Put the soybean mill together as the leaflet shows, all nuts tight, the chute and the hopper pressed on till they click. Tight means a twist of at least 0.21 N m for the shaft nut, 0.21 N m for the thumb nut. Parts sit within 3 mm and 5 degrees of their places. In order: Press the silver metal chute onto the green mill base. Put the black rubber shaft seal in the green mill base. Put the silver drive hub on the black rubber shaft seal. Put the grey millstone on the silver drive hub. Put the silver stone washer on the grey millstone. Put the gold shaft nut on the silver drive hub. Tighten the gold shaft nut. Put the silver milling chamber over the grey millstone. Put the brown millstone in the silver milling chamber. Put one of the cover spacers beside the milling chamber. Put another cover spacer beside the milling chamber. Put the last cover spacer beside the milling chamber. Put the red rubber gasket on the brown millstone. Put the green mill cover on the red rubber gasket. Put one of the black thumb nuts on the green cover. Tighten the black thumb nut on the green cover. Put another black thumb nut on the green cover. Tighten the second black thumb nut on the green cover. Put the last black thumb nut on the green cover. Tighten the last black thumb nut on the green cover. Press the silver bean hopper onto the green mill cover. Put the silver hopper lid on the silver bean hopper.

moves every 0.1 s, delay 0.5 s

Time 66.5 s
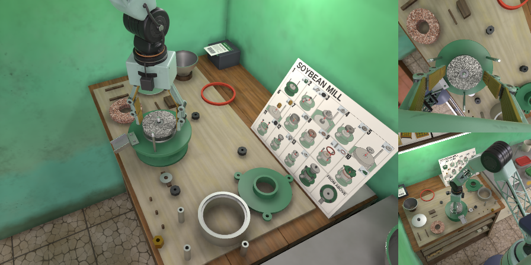C546 R467673433500600500598500479122e426488388

R508478449499476501460
R510499451499475500460
R509517455498477500460
R506536464498483500460
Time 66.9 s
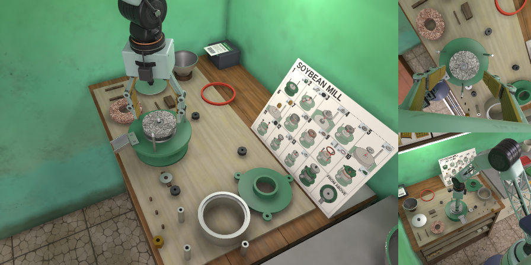C546 R468660428501600500599499489122e421480381

R505549475498488500500
R503556485498493500500
R502555490498496500500
R501547496499498499500
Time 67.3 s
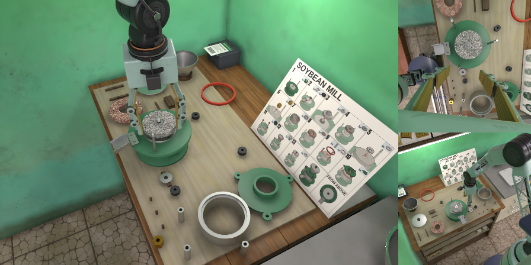C546 R471654408501600502597499524091e420472365

R500537499
R500525500
R500515500
R500507499
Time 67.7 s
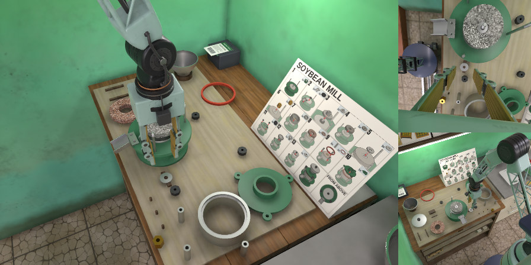C546 R474675398499600501592501539058e433481368

hold
R500500500
hold
R500502500
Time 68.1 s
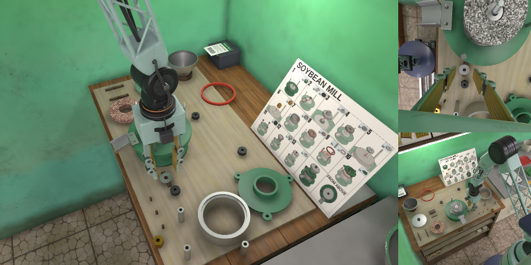C546 R474689398499600500591501541058e443492375

R499509499
R499516499
R499516500
R500511500
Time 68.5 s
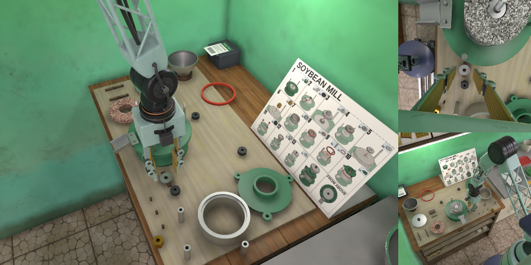C546 R474690398500600500591500541058e444493376

R500505500
hold
hold
R500500500500500500468
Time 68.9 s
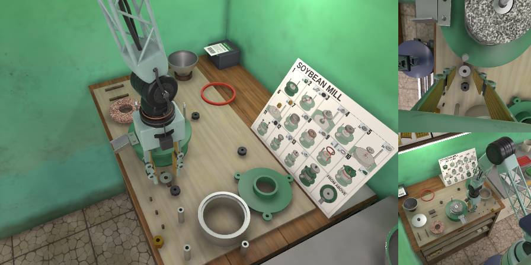C546 R474695398500600500591500540058e446496377

hold
hold
hold
hold
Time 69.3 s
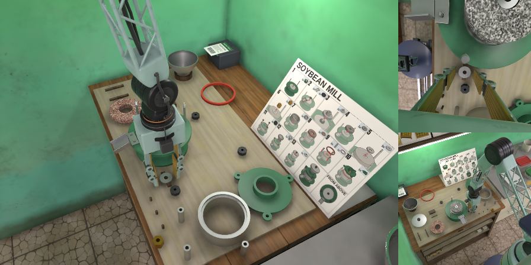C546 R473697398500600500591500540058e448498379

hold
hold
hold
R500484501
